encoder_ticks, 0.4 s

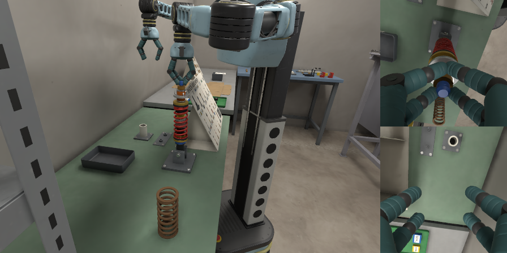R joints 116 70 -106 122 -78 93 -109, 397 -264 399, 0 0 -100, 94 -33 0, 50, tips 19 -33 131, 19 33 131, -19 33 131, -19 -33 131. L joints 83 35 -80 127 -92 98 -107, 334 69 348, 0 0 -100, -95 31 0, 0, tips 19 8 127, 19 -3 125, -19 -14 129, -19 13 129. Torso joints 807. Base. Camera 550 828 511, -29 -87 -40, -95 31 3
3363,2841,847,3437,1157,3101,803,50,19,-33,131,19,33,131,-19,33,131,-19,-33,131,2987,2452,1133,3497,1001,3158,835,0,19,8,127,19,-3,125,-19,-14,129,-19,13,129,807,0,0,2048

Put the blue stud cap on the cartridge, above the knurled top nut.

3363,2842,847,3436,1157,3101,802,50,19,-33,131,19,33,131,-19,33,131,-19,-33,131,2980,2449,1124,3495,989,3152,835,0,19,2,124,19,6,120,-19,9,118,-19,-9,117,807,0,0,2048
